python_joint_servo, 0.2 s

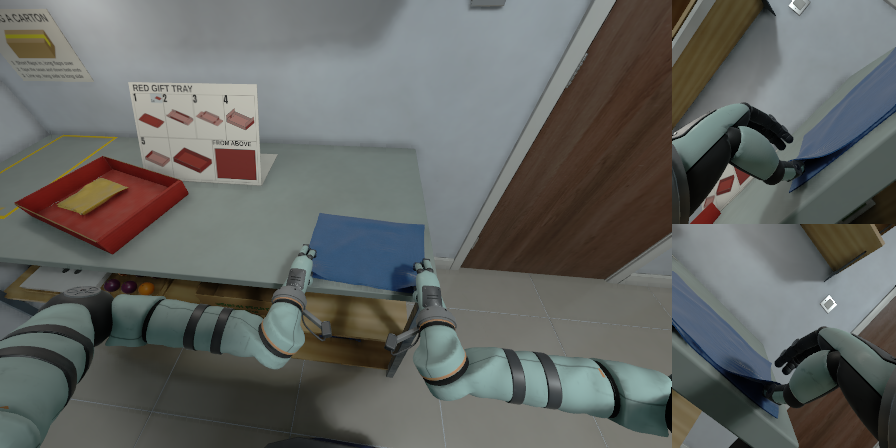R joints 50 46 -79 120 -4 -103 131, 500 -113 810, 70 0 -72, 72 0 70, 25, tips 13 21 105, 17 58 106, 3 58 106. L joints 53 49 -81 120 -3 -102 134, 508 129 810, 70 0 -72, -72 0 -70, 25, tips 13 -20 104, 18 -58 105, 4 -58 105. Torso joints 193. Base. Head 8 36. Camera 178 12 1312, 67 11 -73, 14 -99 -3
right.servo_j([0.874, 0.800, -1.377, 2.096, -0.069, -1.800, 2.286])
right.gripper.move(0.025)
right.move_thumb(0.013, 0.021, 0.105)
right.move_index(0.017, 0.058, 0.106)
right.move_middle(0.003, 0.058, 0.106)
left.servo_j([0.918, 0.855, -1.420, 2.093, -0.055, -1.783, 2.345])
left.gripper.move(0.025)
left.move_thumb(0.013, -0.020, 0.104)
left.move_index(0.018, -0.058, 0.105)
left.move_middle(0.004, -0.058, 0.105)
torso.move(0.193)
base.move(0.000, 0.000, 0.000)
head.move(0.138, 0.629)

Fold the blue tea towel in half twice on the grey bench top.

right.servo_j([0.871, 0.801, -1.376, 2.100, -0.070, -1.803, 2.285])
right.move_thumb(0.013, 0.020, 0.105)
right.move_middle(0.003, 0.058, 0.105)
left.servo_j([0.916, 0.855, -1.419, 2.096, -0.055, -1.786, 2.344])
left.move_thumb(0.013, -0.021, 0.104)
left.move_middle(0.004, -0.059, 0.105)
